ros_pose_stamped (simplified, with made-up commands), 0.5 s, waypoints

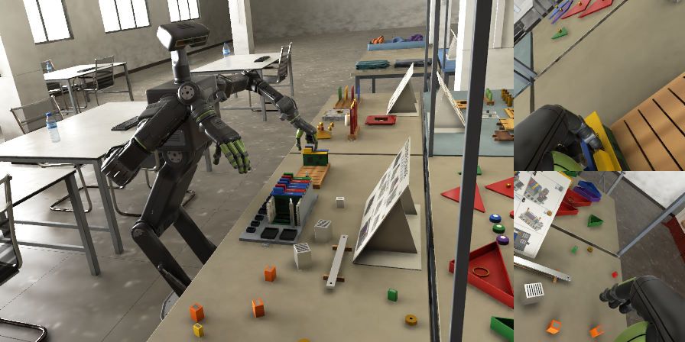R 381 -451 337, 0 0 -100, 94 -34 0, 96, tips 15 -12 123, 21 106 124, 4 106 125, -13 107 122, -28 104 102. L 411 345 107, -5 0 -100, -100 1 5, 35, tips 15 -12 124, 15 -81 125, 6 -44 74, -10 -40 66, -21 -39 59. Base. Camera 855 -1504 756, -33 87 -36, 94 32 -10
right_pose: {position: {x: 0.3808, y: -0.4509, z: 0.3374}, orientation: {x: -0.820, y: -0.573, z: 0.000, w: 0.001}}
right_gripper: {position: 0.0960}
right_thumb: {thumb_x: 0.0150, thumb_y: -0.0120, thumb_z: 0.1231}
right_index: {index_x: 0.0211, index_y: 0.1057, index_z: 0.1242}
right_middle: {middle_x: 0.0040, middle_y: 0.1062, middle_z: 0.1253}
right_ring: {ring_x: -0.0125, ring_y: 0.1067, ring_z: 0.1216}
right_little: {little_x: -0.0281, little_y: 0.1044, little_z: 0.1022}
left_pose: {position: {x: 0.4113, y: 0.3450, z: 0.1068}, orientation: {x: 0.704, y: -0.710, z: -0.016, w: 0.016}}
left_gripper: {position: 0.0351}
left_thumb: {thumb_x: 0.0146, thumb_y: -0.0121, thumb_z: 0.1244}
left_index: {index_x: 0.0148, index_y: -0.0807, index_z: 0.1251}
left_middle: {middle_x: 0.0060, middle_y: -0.0436, middle_z: 0.0743}
left_ring: {ring_x: -0.0099, ring_y: -0.0400, ring_z: 0.0658}
left_little: {little_x: -0.0215, little_y: -0.0394, little_z: 0.0595}
base: {forward: 0.0000, left: 0.0000, turn_left: 0.000}

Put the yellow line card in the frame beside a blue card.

right_pose: {position: {x: 0.3803, y: -0.4508, z: 0.3376}, orientation: {x: -0.820, y: -0.573, z: 0.000, w: 0.001}}
right_thumb: {thumb_x: 0.0149, thumb_y: -0.0119, thumb_z: 0.1231}
left_pose: {position: {x: 0.4118, y: 0.3435, z: 0.1073}, orientation: {x: 0.705, y: -0.709, z: -0.016, w: 0.015}}
left_gripper: {position: 0.0352}
left_thumb: {thumb_x: 0.0145, thumb_y: -0.0122, thumb_z: 0.1244}
left_index: {index_x: 0.0149, index_y: -0.0806, index_z: 0.1252}
left_middle: {middle_x: 0.0060, middle_y: -0.0437, middle_z: 0.0744}
left_ring: {ring_x: -0.0099, ring_y: -0.0399, ring_z: 0.0658}
left_little: {little_x: -0.0213, little_y: -0.0394, little_z: 0.0595}
base: {forward: 0.0000, left: 0.0001, turn_left: 0.000}
